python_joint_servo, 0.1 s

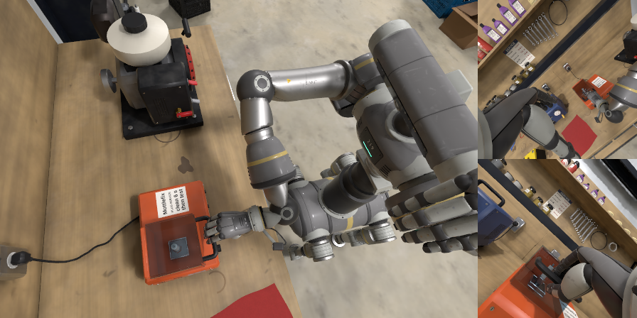R joints 117 3 -114 105 -162 92 -64, 647 107 167, 68 0 -73, 73 1 68, 5, tips 13 27 104, 18 45 106, 4 45 105, -11 46 102, -23 48 93. L joints 21 137 56 97 -50 96 -136, 384 197 573, 0 0 -100, -100 0 0, 81, tips 13 10 103, 18 -89 104, 3 -89 105, -11 -90 102, -24 -88 86. Torso joints 211. Camera 632 211 837, -15 -42 -90, -97 25 5
right.servo_j([2.050, 0.059, -1.992, 1.825, -2.829, 1.607, -1.116])
right.gripper.move(0.005)
right.move_thumb(0.013, 0.027, 0.104)
right.move_index(0.018, 0.045, 0.106)
right.move_middle(0.004, 0.045, 0.105)
right.move_ring(-0.011, 0.046, 0.102)
right.move_little(-0.023, 0.048, 0.093)
left.servo_j([0.365, 2.395, 0.979, 1.694, -0.877, 1.669, -2.378])
left.gripper.move(0.081)
left.move_thumb(0.013, 0.010, 0.103)
left.move_index(0.018, -0.089, 0.104)
left.move_middle(0.003, -0.089, 0.105)
left.move_ring(-0.011, -0.090, 0.102)
left.move_little(-0.024, -0.088, 0.086)
torso.move(0.211)

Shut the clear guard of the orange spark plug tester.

right.servo_j([2.047, 0.058, -1.992, 1.822, -2.827, 1.604, -1.115])
right.gripper.move(0.016)
right.move_thumb(0.013, 0.021, 0.104)
right.move_index(0.018, 0.055, 0.106)
right.move_middle(0.004, 0.053, 0.105)
right.move_ring(-0.010, 0.054, 0.102)
right.move_little(-0.023, 0.053, 0.092)
left.servo_j([0.366, 2.396, 0.979, 1.693, -0.876, 1.670, -2.378])
